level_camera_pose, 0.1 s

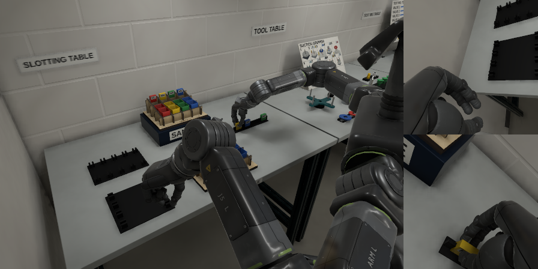R 167 594 1052, 1 100 0, -55 1 84, 8, tips 15 35 125, 24 58 126, 6 58 126, -10 40 64, -22 39 58. L -82 432 414, 0 100 0, 93 0 -36, 10, tips 15 -34 125, 24 -59 125, 6 -59 126, -10 -40 66, -21 -39 60. Base. Camera 634, -1 53 85, 100 1 0
R542648513501600500445501584008t500500500i500500500m500500500r500500500l500500500 L479608353500600500593500464010t500500500i500500500m500500500r500500500l500500500 B500500500

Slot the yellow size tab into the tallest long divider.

R542648513501600500445501584000t501516495i498491497m500492497r500500497l501500498 L479608353500600500593500464009
